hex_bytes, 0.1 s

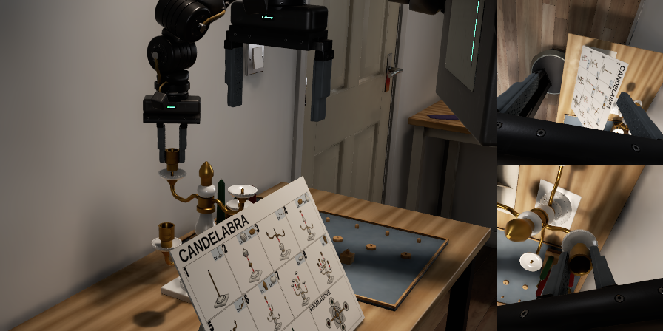R -141 431 1388, 0 100 0, -100 0 -5, 28. L 39 199 872, 0 100 0, -83 0 55, 110. Camera 1507, 1 31 95, 100 -3 0

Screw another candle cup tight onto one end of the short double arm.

8047FC81B800800800D70800800800800800800000
